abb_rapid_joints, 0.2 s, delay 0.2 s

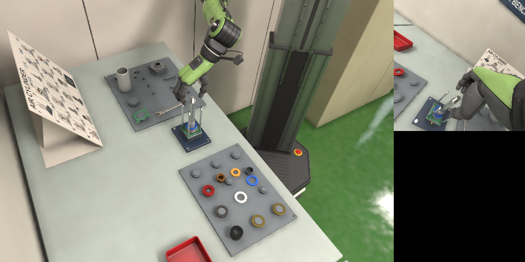R joints -12 36 118 -87 67, 397 -384 188, 1 -2 -100, 60 -80 2, 45, tips 15 17 124, 24 77 125, 6 77 125, -10 41 66. Torso joints 940. Base. Camera 1102 -274 881, -63 -8 -77, -16 99 3
MoveAbsJ [-11.5,35.6,117.9,-86.7,66.6], vmax, fine, tool0;
g_MoveTo 45.4;
Set_thumb [15.0,16.8,124.4];
Set_index [24.1,77.0,125.3];
Set_middle [6.2,77.3,125.4];
Set_ring [-10.0,40.6,65.6];
Set_torso [940.1];
Set_base [0.0,0.0,0.0];

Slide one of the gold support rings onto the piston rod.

MoveAbsJ [-4.1,31.5,119.0,-93.5,61.6], vmax, fine, tool0;
g_MoveTo 47.5;
Set_thumb [15.0,15.5,124.4];
Set_index [24.1,78.0,125.3];
Set_middle [6.2,78.3,125.3];
Set_ring [-9.9,40.6,65.3];
